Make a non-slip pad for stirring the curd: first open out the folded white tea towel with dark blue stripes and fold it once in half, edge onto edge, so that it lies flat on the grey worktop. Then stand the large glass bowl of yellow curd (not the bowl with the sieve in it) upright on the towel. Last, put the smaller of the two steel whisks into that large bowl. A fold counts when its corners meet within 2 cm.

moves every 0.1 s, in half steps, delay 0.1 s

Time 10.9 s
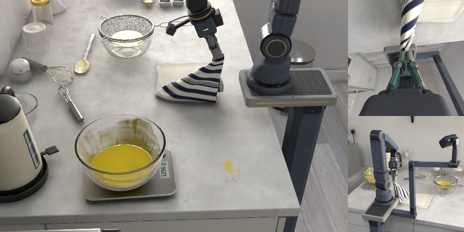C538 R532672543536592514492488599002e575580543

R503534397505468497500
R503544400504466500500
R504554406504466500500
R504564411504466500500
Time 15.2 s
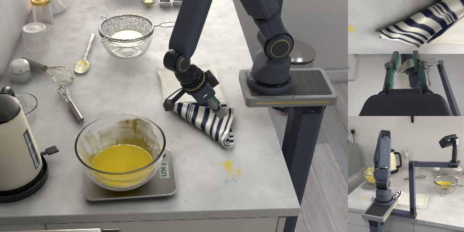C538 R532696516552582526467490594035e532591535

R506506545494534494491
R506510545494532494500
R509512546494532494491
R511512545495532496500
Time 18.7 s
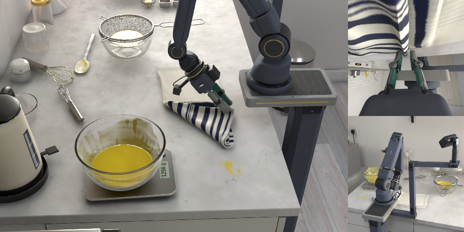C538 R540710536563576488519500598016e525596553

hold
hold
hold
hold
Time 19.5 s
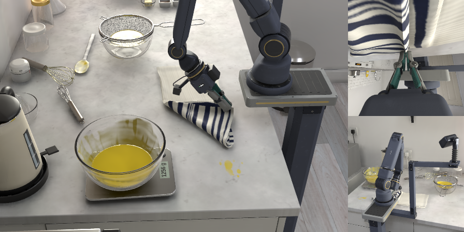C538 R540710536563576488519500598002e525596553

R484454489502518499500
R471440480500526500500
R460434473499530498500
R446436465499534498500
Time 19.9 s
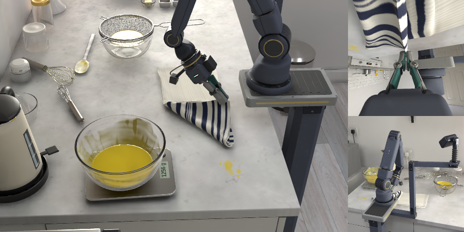C538 R536700533561577479533499594002e533591552

R437446458499536498500
R431460451499534498500
R424472443499534498500
R415490441499536498500
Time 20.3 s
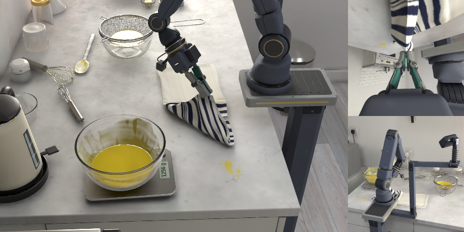C538 R522689523554576465555499583002e538588551

R412510443500536500500e452526506
R416528446500536500500
R420540448498536501500
R430552454498536501500
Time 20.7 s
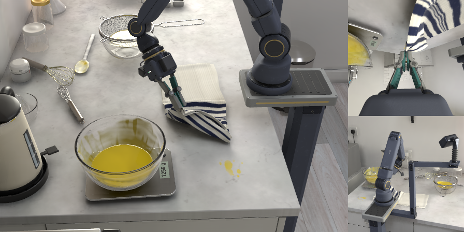C538 R503692511545576452575498566002e528593551

R444558461500534500500
R459556471501530502500
R470552478501524502500
R482548485500520500500
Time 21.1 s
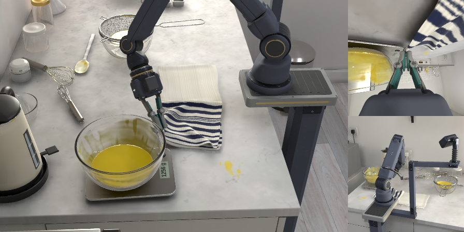C538 R492704504533575443588498548002e517601551

R488540491500518500500
R493522497
R497506499501504502500
hold
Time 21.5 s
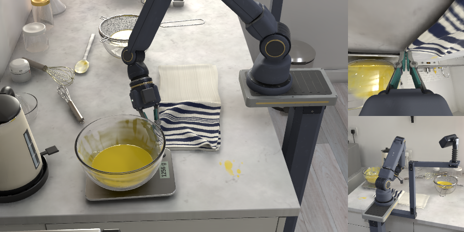C538 R490711502527575440592498539002e513606552

hold
R500500500500500500524
hold
R498502501
hold
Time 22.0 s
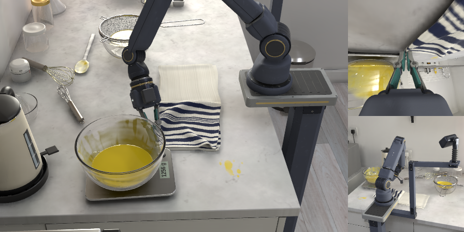C538 R490711502527576440592498539005e513606551

hold
hold
hold
hold
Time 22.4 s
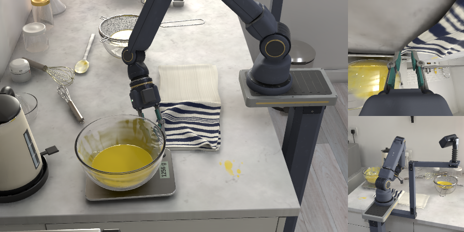C538 R490711502527576440592498539026e513606552

hold
R499498503
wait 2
R498488504
R494464509
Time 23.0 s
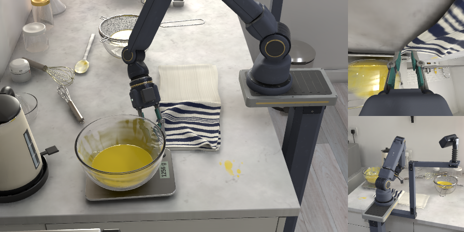C538 R490711502527576440592498539026e513606552

R498448524503498501500
R509446550509494504500
R523456573515490505500
R531468586519488505500
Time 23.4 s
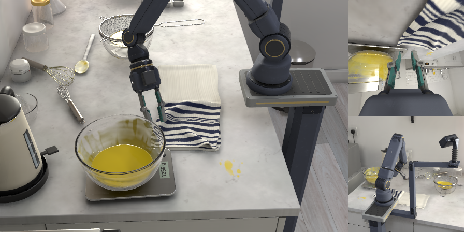C538 R490700511527579445591498541026e520599552

R534478591520486506500
R535482593520486506500
R535484593520486506500
R535484593523484507500
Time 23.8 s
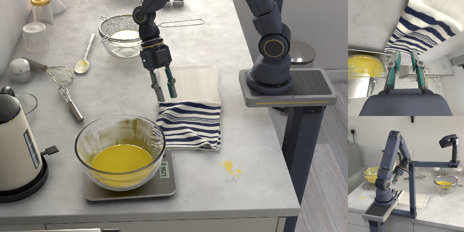C538 R498695531527587459587496549026e532591552

R535486593523484507500
R535490593520486506500
R537496592517486509500
R543500593513486511500
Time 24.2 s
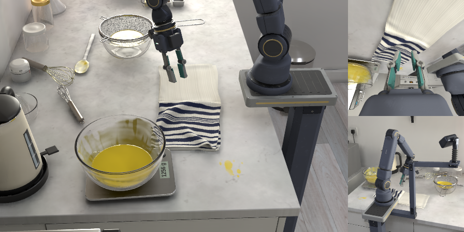C538 R506692551524594476582493557026e542586553

R547504593510488513500
R548508590510488513500
R549510589512486512504
R547510589510486513500
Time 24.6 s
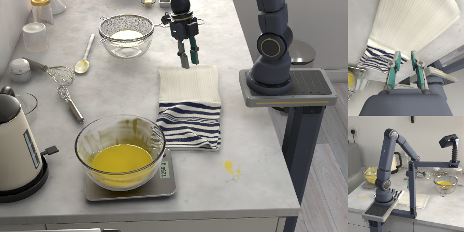C538 R516693571517597485577497564026e551584554

R545512590510488513500
R547512589512488512500
R546518584510488513504
R544528576509490511500
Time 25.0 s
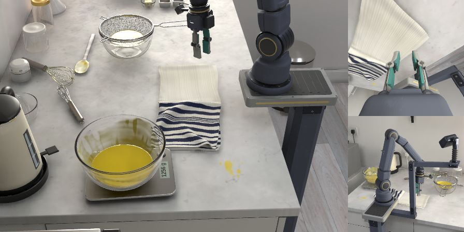C538 R526695590508599493571500571031e555583557

R537536562506492506497
R526540538
R512530521
R505514509
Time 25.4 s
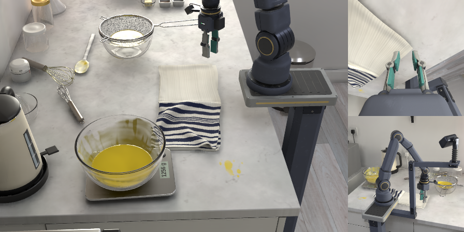C538 R533703602504600495568501574031e553585565

hold
hold
hold
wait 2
R499518498
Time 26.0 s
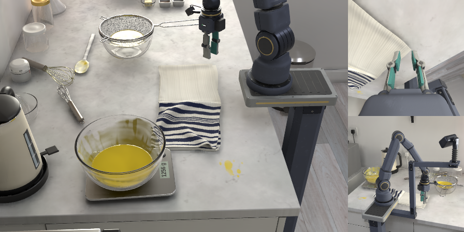C538 R533704602504600496568500574028e552586567

R499536498
R500532500
R500522500
R500518500
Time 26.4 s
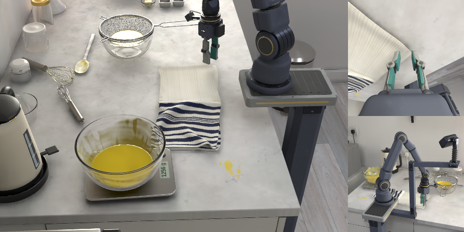C538 R533709602504600496568500574028e548588571

R500516500
R500510500
hold
hold
